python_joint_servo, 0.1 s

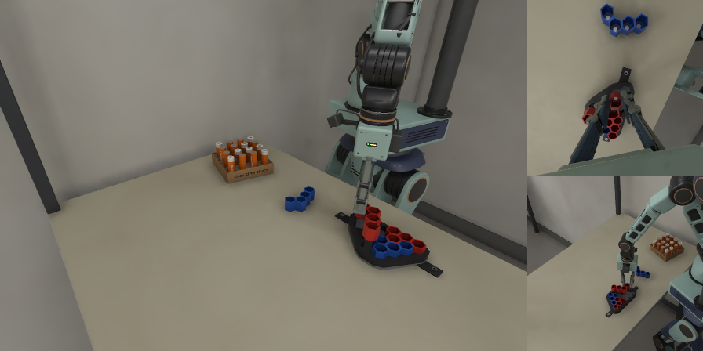R joints -60 23 -15 128 12 30 83, 286 268 84, 0 0 -100, -74 -67 0, 25. Torso joints 407. Base. Camera 723 664 462, -39 -78 -50, -89 45 0
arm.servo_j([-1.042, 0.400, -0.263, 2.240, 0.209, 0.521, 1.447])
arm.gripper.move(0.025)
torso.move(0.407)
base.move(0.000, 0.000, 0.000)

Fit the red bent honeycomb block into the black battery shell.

arm.servo_j([-1.058, 0.413, -0.285, 2.242, 0.238, 0.511, 1.413])
arm.gripper.move(0.016)
